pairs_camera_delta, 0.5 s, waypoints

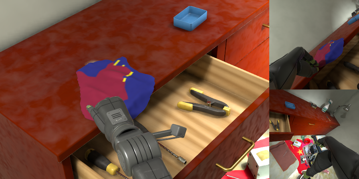R 574 -132 876, 5 78 62, -4 -62 78, 96, tips 15 -12 123, 21 106 124, 4 106 125, -13 107 122, -28 104 102. L -55 73 1017, -21 26 94, 34 92 -18, 0, tips 14 -36 125, 22 -47 125, 3 -46 125, -12 -47 121, -28 -90 109. Camera 1466, -5 -78 -62

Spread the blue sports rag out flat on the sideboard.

R: position x=+0 y=+0 z=+0 rotation rx=+0.0 ry=+0.0 rz=+0.1 | L: position x=+5 y=-15 z=+4 rotation rx=-5.7 ry=+0.8 rz=-0.5 thumb thumb_x=+2 thumb_y=-17 thumb_z=-6 index index_x=-2 index_y=+8 index_z=-3 middle middle_x=+1 middle_y=+4 middle_z=-2 ring ring_x=+0 ring_y=+0 ring_z=+0 little little_x=+0 little_y=+0 little_z=+0
